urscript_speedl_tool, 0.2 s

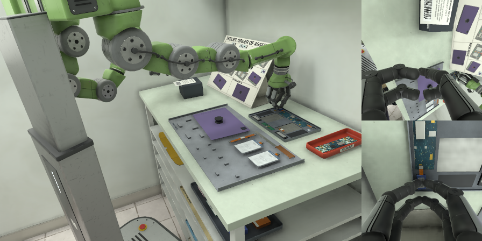R 368 512 1080, -3 99 10, -94 1 -34, 2, tips 19 -8 147, 18 10 147, -18 6 146, -18 -5 146. L -114 362 1244, 49 87 -1, 86 -48 19, 0, tips 0 0 147, 18 -11 108, -18 -11 108, -18 11 109. Base. Camera 540, -6 45 89, 99 12 0

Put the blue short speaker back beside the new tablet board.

speedl(in_tool([0.000, -0.005, 0.006, 0.00, 0.00, 0.00]), a=5) # right
rq_move(255) # right
set_thumb([0.000, 0.000, 0.000]) # right
set_index([0.000, 0.000, 0.000]) # right
set_middle([0.000, 0.000, 0.000]) # right
set_ring([0.000, 0.000, 0.000]) # right
speedl(in_tool([0.000, 0.000, 0.000, 0.00, 0.00, 0.00]), a=5) # left
rq_move(255) # left
set_thumb([0.000, 0.000, 0.000]) # left
set_index([0.000, 0.000, 0.000]) # left
set_middle([0.000, 0.000, 0.000]) # left
set_ring([0.000, 0.000, 0.000]) # left
set_base([0.000, 0.000, 0.00])
